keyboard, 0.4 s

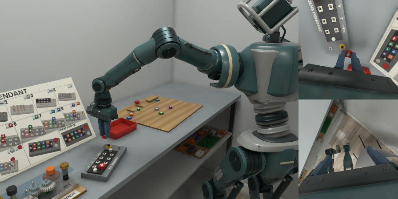R 662 344 1420, 0 100 0, 98 0 18, 110. L -183 472 938, 0 100 -1, -81 0 59, 20. Base. Camera 549, 0 33 95, 100 0 0

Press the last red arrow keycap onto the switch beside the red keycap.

L> a8 s90 q12 x20
